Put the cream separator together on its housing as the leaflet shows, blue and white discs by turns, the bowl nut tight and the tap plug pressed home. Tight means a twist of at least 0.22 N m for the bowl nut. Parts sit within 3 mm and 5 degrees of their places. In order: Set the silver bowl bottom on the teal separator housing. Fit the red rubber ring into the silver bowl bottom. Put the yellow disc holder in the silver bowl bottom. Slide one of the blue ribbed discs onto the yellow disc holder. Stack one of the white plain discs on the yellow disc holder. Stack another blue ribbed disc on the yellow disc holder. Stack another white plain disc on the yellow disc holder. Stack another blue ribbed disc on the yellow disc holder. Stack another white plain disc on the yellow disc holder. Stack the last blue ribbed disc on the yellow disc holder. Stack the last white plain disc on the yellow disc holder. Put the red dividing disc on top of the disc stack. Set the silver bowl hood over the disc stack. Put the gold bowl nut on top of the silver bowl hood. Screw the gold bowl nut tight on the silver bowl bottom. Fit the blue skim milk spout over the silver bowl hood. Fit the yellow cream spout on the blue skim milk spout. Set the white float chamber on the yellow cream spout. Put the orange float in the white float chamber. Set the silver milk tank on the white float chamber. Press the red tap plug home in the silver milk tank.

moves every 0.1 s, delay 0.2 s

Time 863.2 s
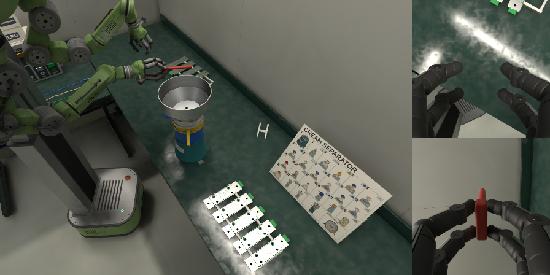C550 R449687510592517536484599494008t519488646i518513646m482512647r482488646e343688427 L414700570509598519590500457044t519530647i518470646m482470646r482530647e348675527

R505468487498499505500e506494504
R505471484498499506500e507497504
R505475481497499507500e507496503
R505478479497499507500e508495503
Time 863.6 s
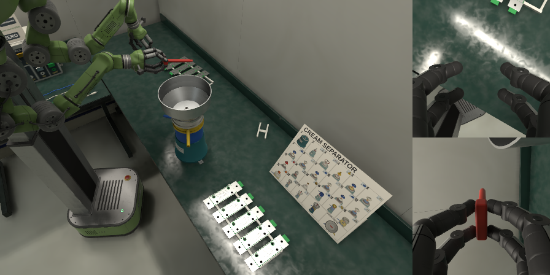C550 R452675506590525537477597491008t519488646i518513646m482512647r482488646e345683429 L414700570509598519590500457044t519530647i518470646m482470646r482530647e348675527

R504482476497498507500e507496501
R503485473496498507500e507497500
R503487472496498507500e509497500
R504488472497498507500
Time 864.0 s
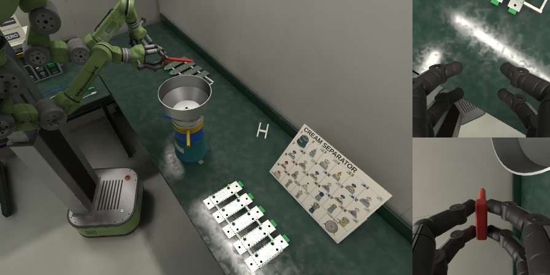C550 R454667497586536538467593486008t519488646i518513646m482512647r482488646e348682429 L414700570509598519590500457044t519530647i518470646m482470646r482530647e348675527

R505489472497498507500e512496501
R504488472497499507500e515497502
R503489472497499506500e516497501 Le499497499
R503490471497499507500e516495500
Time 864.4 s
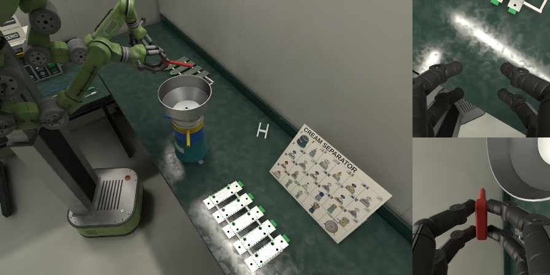C550 R456663486580546538459589480008t519488646i518513646m482512647r482488646e352680429 L414700570509598519590500457044t519530647i518470646m482470646r482530647e349676527

R503491472496498507500
R503491472496498507500e519492499
R504492473496498507500e523492499
R507495475496498509500
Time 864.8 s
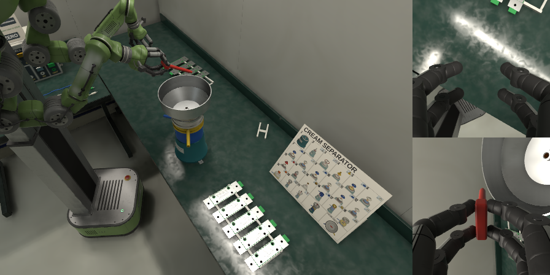C550 R458659474574555538451584475008t519488646i518513646m482512647r482488646e358678429 L414700570509598519590500457044t519530647i518470646m482470646r482530647e348675527

R508498481494498511500e527483501
R508500485492498513500
R509502488491498515500e531476504
R510504489491498516500
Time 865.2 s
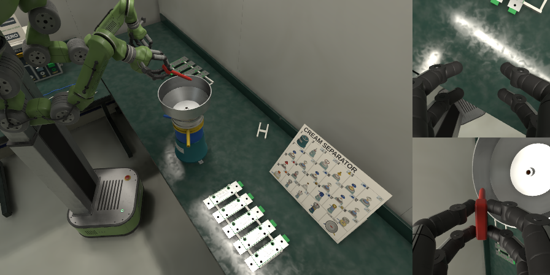C550 R461658465565567536441574467008t519488646i518513646m482512646r482488646e367673429 L414700570509598519590500457044t519530647i518470646m482470646r482530647e348675527

R511506491491498516500e531472505
R511507493490497516500
R511506496491497515500
R510507499491498515500
